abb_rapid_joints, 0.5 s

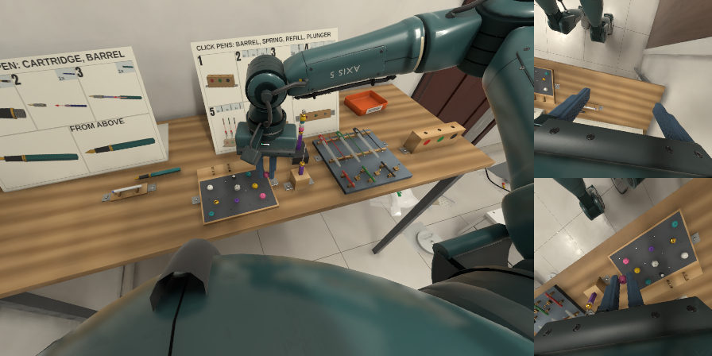R joints 104 34 -109 111 -83 76 -86, 411 -109 106, 0 0 -100, 34 94 0, 14. L joints 8 113 13 120 121 -95 33, 311 364 287, 0 0 -100, 0 100 0, 110. Torso joints 354. Base. Head -16 51. Camera 103 -21 476, 61 -18 -77, -28 -96 0
T_ROB_R: MoveAbsJ [103.6,33.5,-108.8,110.7,-83.3,75.5,-85.9], vmax, fine, tool0;
T_ROB_R: g_MoveTo 13.5;
T_ROB_L: MoveAbsJ [8.0,113.2,12.9,120.5,120.7,-95.4,33.0], vmax, fine, tool0;
T_ROB_L: g_MoveTo 110.0;
Set_torso [353.8];
Set_base [0.0,0.0,0.0];
Set_head [-16.1,50.6];

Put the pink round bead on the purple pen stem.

T_ROB_R: MoveAbsJ [110.5,46.4,-105.4,108.9,-76.9,85.5,-100.3], vmax, fine, tool0;
T_ROB_R: g_MoveTo 0.0;
T_ROB_L: MoveAbsJ [8.0,113.2,13.0,120.4,120.8,-95.5,33.0], vmax, fine, tool0;
Set_base [-0.2,-0.1,0.0];
